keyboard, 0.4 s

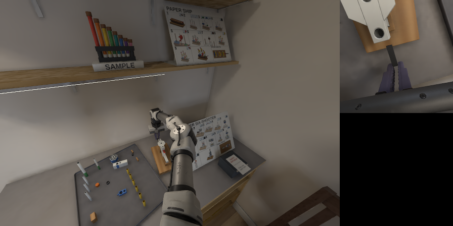R -99 625 655, -1 100 0, -94 -1 -35, 9. Base. Head 0 31. Camera 698, 0 52 85, 100 0 0

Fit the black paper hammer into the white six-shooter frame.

> d8 r1 s19 i4 j1 x9
